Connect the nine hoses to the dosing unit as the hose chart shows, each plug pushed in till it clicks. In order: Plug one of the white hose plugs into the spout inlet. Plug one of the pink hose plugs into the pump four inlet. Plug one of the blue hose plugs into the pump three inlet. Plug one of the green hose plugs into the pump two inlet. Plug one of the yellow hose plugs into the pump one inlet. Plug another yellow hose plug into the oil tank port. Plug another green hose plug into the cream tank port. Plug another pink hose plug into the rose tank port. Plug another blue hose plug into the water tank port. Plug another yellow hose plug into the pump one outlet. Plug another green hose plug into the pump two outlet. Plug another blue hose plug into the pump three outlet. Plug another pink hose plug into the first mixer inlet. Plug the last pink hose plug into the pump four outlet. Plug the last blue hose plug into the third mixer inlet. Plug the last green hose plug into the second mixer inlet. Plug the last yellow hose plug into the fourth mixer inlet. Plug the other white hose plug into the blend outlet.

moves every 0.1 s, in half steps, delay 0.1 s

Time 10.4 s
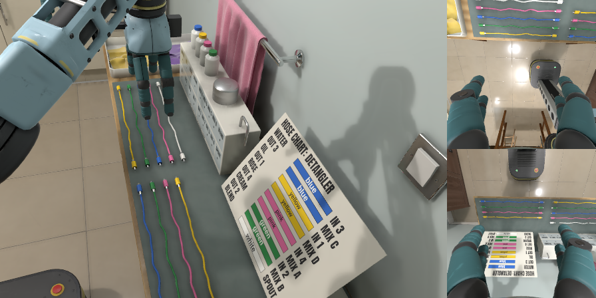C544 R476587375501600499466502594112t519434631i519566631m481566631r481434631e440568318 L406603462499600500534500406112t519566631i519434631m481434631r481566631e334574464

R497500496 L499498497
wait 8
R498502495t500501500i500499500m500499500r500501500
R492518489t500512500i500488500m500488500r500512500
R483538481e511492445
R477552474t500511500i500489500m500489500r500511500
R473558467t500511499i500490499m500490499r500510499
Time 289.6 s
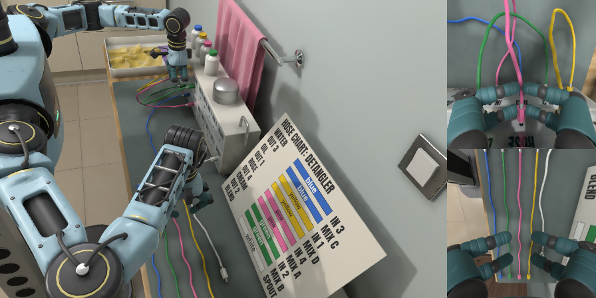C544 R493671372499600499594501534024t519480609i519520609m481520609r481480609e466616299 L476674511501600499471501596001t519508609i519491609m481488608r481513609e402627527

L503498499
hold
L502498501
L502500501
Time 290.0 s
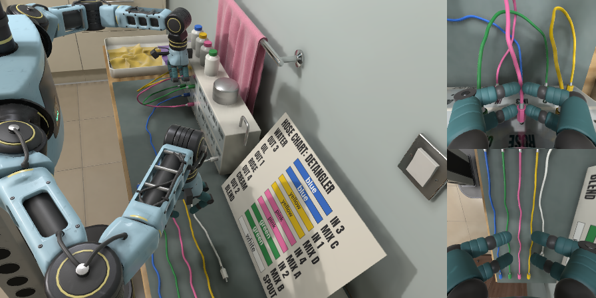C544 R493671372499600499594501534024t519480609i519520609m481520609r481480609e466616299 L477673511501600500471501596001t519508609i519491609m481488608r481512609e402627526

L502500501
L502500501
L502498501
L504498502
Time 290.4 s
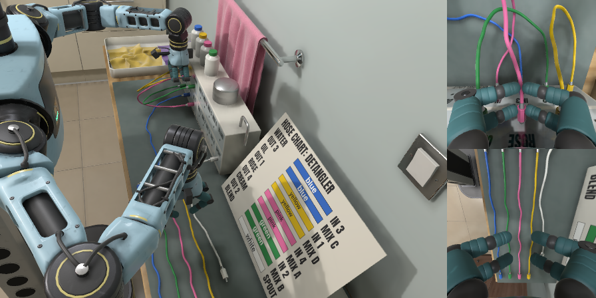C544 R493671372499600499594501534024t519480609i519520609m481520609r481480609e466616299 L477673512501600500471501596001t519508609i519491609m481488608r481512609e403627526

hold
L504500502
L504500500
hold
L504500500
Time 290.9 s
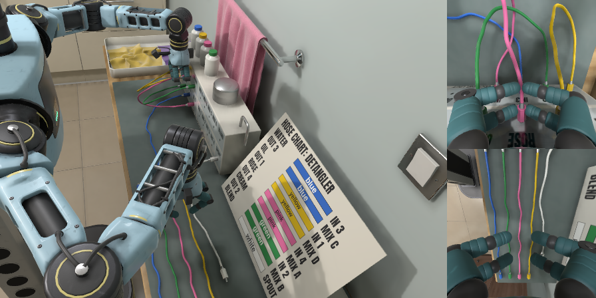C544 R493671372499600499594501534024t519480609i519520609m481520609r481480609e466616299 L478673512501600500471501596001t519508609i519491609m481488608r481512609e403628526

L500500500
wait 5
Lt500495496i500508495m500507496r500493496
Lt500493494i500511491m500510493r500490493
Li500512491
L503498499
L504498500
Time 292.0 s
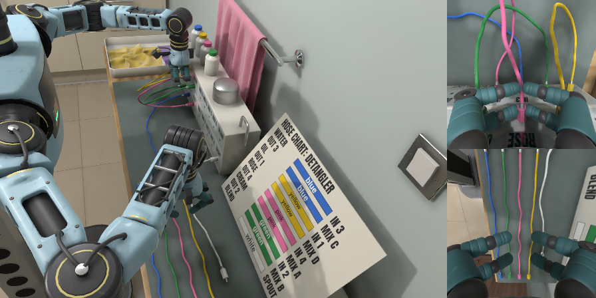C544 R493671372499600499594501534024t519480609i519520609m481520609r481480609e466616299 L478674512501600500471501596000t519508609i519491609m481489608r481512608e403628526

hold
L506500501
L508500502
L510500503
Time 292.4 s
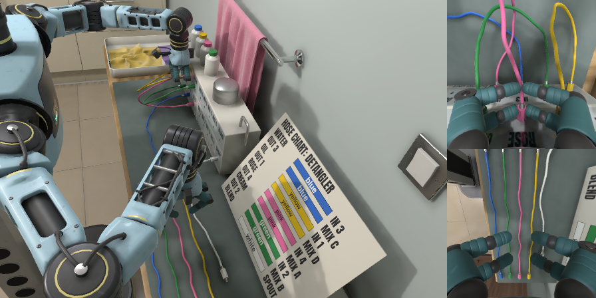C544 R493671372499600499594501534024t519480609i519520609m481520609r481480609e466616299 L478673512501600500471501596000t519508609i519492609m481489608r481512608e404628526

hold
L509500504
L509500504
L509498504
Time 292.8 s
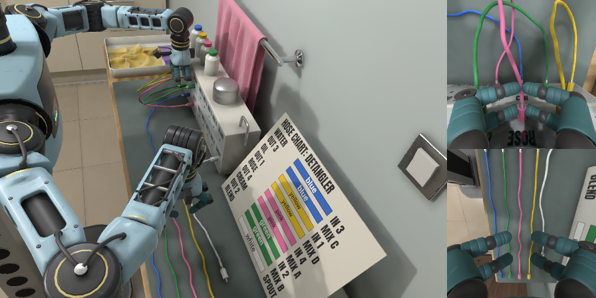C544 R493671372499600499594501534024t519480609i519520609m481520609r481480609e466616299 L479673512501600500471501596000t519508609i519492609m481489608r481512608e404628526

L510498503
hold
L510500503r500490493
Li500511492
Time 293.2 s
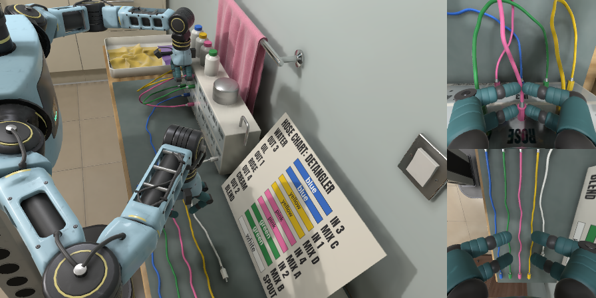C544 R493671372499600499594501534024t519480609i519520609m481520609r481480609e466616299 L480673512501600500471500596000t519508609i519492609m481489608r481512608e405628525

hold
L507500503
hold
hold
